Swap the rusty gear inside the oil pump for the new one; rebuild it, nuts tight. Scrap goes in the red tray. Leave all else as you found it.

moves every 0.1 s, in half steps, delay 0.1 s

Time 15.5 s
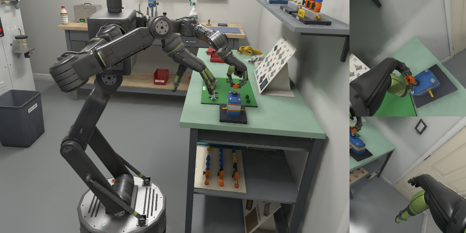C526 R515587476500600500600500500096t515488623i521606624m504606625r487607622l472604602e424569456 L573617573500600500401500514022t515472624i523435625m506435625r490459557l478459551e519568650

L498480504r500499499
Lt503469488r500498499
hold
L498496501t501477492i499512496m501513495
Lt501478492
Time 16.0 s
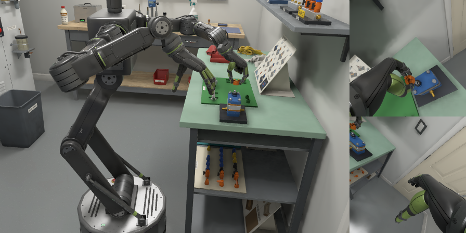C526 R515587476500600500600500500096t515488623i521606624m504606625r487607622l472604602e424569456 L573614574500600500401500514022t515472624i523435625m505435625r490457556l478458551e519566650

hold
Li498511497
hold
hold
L497498503 B500500496
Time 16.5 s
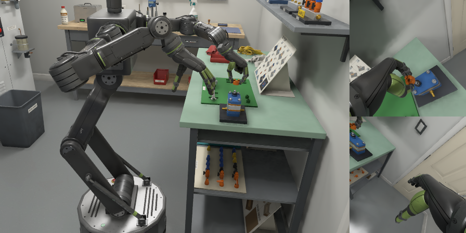C526 R515587476500600500600500500096t515488623i521606624m504606625r487607622l472604602e424569456 L573614573500600500401500514022t515473624i524435625m507435625r490457556l478458551e519566650

B500500485
B500501468
B501502453
B501502442
B500502435
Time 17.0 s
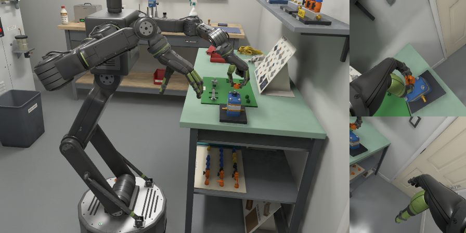C526 R499587466500600500599500487096t515488623i521606624m504606625r487607622l472604602e407569459 L570614555500600500404500527022t515473624i524435625m507435625r490457556l478458551e527566638

B500502431
B501502433
B501501440
B500501451
B500501464
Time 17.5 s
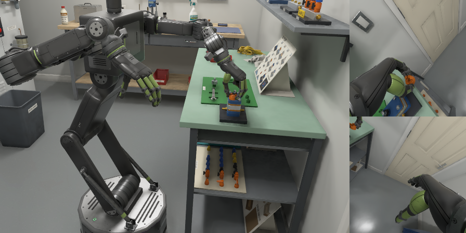C526 R470587454500600500593500464096t515488623i521606624m504606625r487607622l472604602e377569468 L559614525500600500412500548022t515473624i524435625m507435625r490457556l478458551e536566615

B500501480
hold
hold
hold
hold
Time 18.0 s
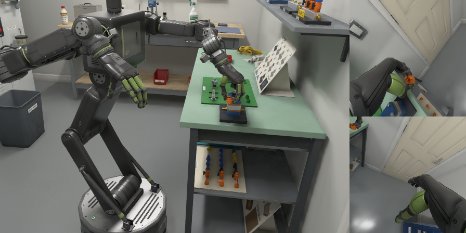C526 R465587453500600500592500461096t515488623i521606624m504606625r487607622l472604602e373569470 L557614521500600500414500551022t515473624i524435625m507435625r490457556l478458551e537566612

hold
L511498522500498500500
L528500547500494500500
L546500568500490500500
L554502580500488500500
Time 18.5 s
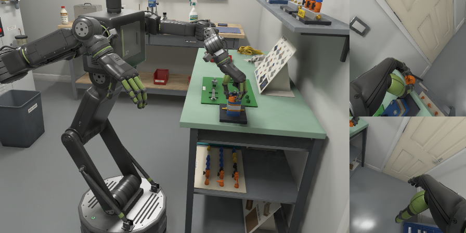C526 R465587453500600500592500461096t515488623i521606624m504606625r487607622l472604602e373569470 L563614529500600500412500548022t515473624i524435625m507435625r490457556l478458551e539566619

L560502588500488500500t503477493m499513494e511500566
L560502588500488500500e508494566
L560500588500486500500
L559502589500486500500
L562502589500486500500
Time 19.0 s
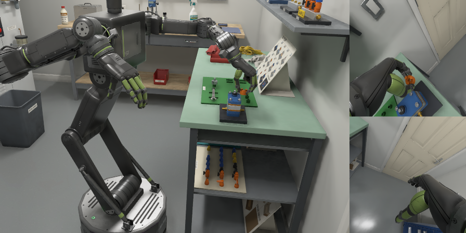C526 R465587453500600500592500461096t515488623i521606624m504606625r487607622l472604602e373569470 L579615552500600500407500537022t516473624i524435625m506436625r490457556l478458551e541567638

L562504589500488500500
L562508589500488500500e494500555
L559518586500486500500e493504545
L551540577500484500500e493514535
L545562567502486499500
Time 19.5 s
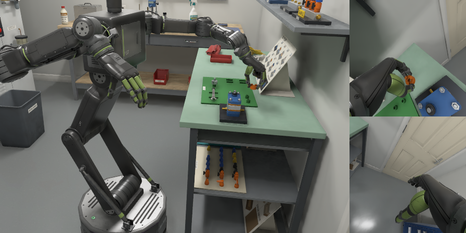C526 R465587453500600500592500461096t515488623i521606624m504606625r487607622l472604602e373569471 L595619573500600500403500526022t516473624i524435625m506436625r490457556l478458551e540568649

L538578555500486497500
L529588544499486498500
L518586531500490500500t501473491i498513496m499514495
L512578521500494500500t501471490i498514495m499514494
L505566512t502468488i498515495m499516493
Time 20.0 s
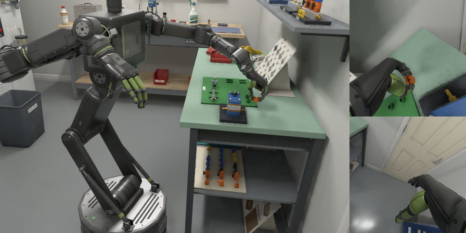C526 R465587453500600500592500461096t515488623i521606624m504606625r487607622l472604602e373569471 L603641584499600500401499515022t516473624i524435625m506436625r490457556l478458551e538577653

L499552506t503469488e498520488
L498534501t503468487i497516494m500517492
L498518501t503471489i498514495m501516493
Lt502478493i498511497m501512495
hold
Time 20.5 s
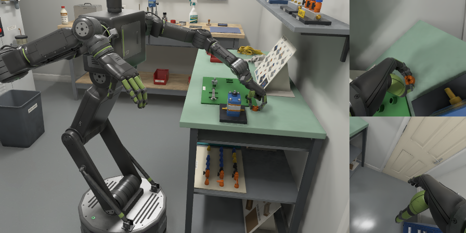C526 R465587453500600500592500461096t515488623i521606624m504606625r487607622l472604602e373569471 L604652585500600500401500514022t515472624i524436625m506436625r490457556l478458551e537582650

hold
L500500503t502476492i498511496
hold
Lt501487497i499506499m500507498
Lt500501500i500500501m500501500
Lt500502500i500498500m500498500
Lt500504500i500496500m500496500
Lt500509500i500489500m500489500r500501502l500501501
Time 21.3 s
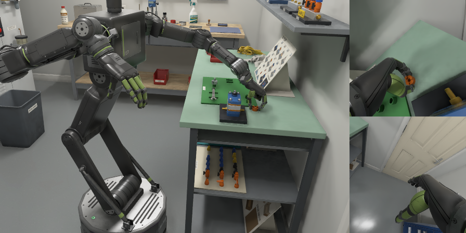C526 R465587453500600500592500461096t515488623i521606624m504606625r487607622l472604602e373569471 L604652585500600500401500514027t515475624i524434626m506434625r490457556l478458551e537583650

Lt500514500i500485500m500485500r500504503l501502505
Lt500510500m500489500r500501505l500501503
Lt500504500r500501503l501502504
Li500499500r500500502l501502503
Li500501500r500499504
